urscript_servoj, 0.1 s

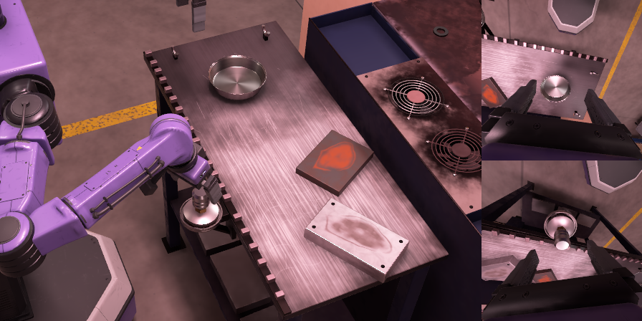R joints 95 116 97 134 71 97 140, 352 -407 125, 29 16 -94, -49 87 0, 94. L joints 152 -11 36 72 21 -95 67, 489 -27 264, 0 0 -100, 0 100 0, 94. Torso joints 694. Camera -9 -1384 1358, 29 61 -74, 92 -40 3
servoj([1.6607, 2.0180, 1.7000, 2.3424, 1.2322, 1.6977, 2.4463]) # right
rq_move(0) # right
servoj([2.6614, -0.1888, 0.6206, 1.2546, 0.3675, -1.6662, 1.1613]) # left
rq_move(0) # left
set_torso([0.694])

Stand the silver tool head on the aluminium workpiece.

servoj([1.6517, 2.0232, 1.6947, 2.3444, 1.2431, 1.6693, 2.4463]) # right
